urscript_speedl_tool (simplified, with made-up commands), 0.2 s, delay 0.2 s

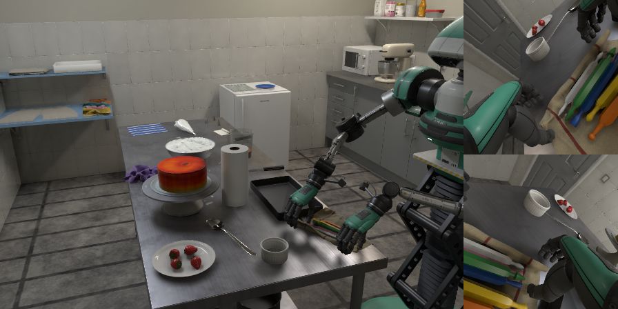R 244 736 1304, -8 100 -5, -81 -9 -59, 59, tips 15 10 124, 21 84 125, 4 84 125, -13 84 122, -27 87 109. L 379 736 1144, -8 100 -4, 93 9 36, 60, tips 15 -10 125, 21 -84 125, 4 -85 125, -13 -85 121, -28 -87 109. Base. Camera 1594, 0 34 94, 100 1 0

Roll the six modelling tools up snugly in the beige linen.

right: speedl(in_tool([0.000, 0.009, -0.001, -0.03, -0.01, 0.06]), a=5)
right: rq_move(95)
right: set_thumb([0.000, 0.000, 0.000])
right: set_index([0.000, 0.000, 0.000])
right: set_middle([0.000, 0.000, 0.000])
right: set_ring([0.000, 0.000, 0.000])
right: set_little([0.000, 0.000, 0.000])
left: speedl(in_tool([-0.003, -0.039, 0.001, 0.03, 0.03, 0.15]), a=5)
left: rq_move(91)
left: set_thumb([0.000, 0.000, 0.000])
left: set_index([0.000, 0.000, 0.000])
left: set_middle([0.000, 0.000, 0.000])
left: set_ring([0.000, 0.000, 0.000])
left: set_little([0.000, 0.000, 0.000])
set_base([0.000, 0.000, 0.00])
